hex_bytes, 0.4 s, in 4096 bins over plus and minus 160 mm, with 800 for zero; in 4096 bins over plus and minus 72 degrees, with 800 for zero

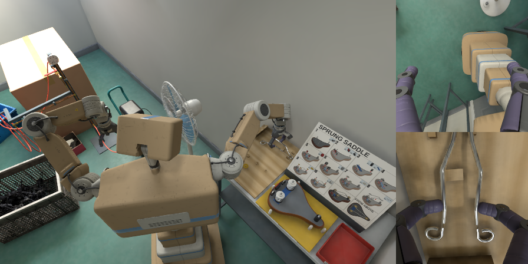R 395 1173 838, 7 99 -10, -83 0 -56, 44, tips 0 -33 132, 0 28 130. L -482 939 723, 0 100 0, 99 0 13, 126, tips 0 75 146, 0 -74 147. Base. Camera 1203, -5 77 63, 100 7 0

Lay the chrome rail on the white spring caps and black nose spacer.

804807800800800800CD38008897AC8007677B1800800800800800800000800800800800800800800800800
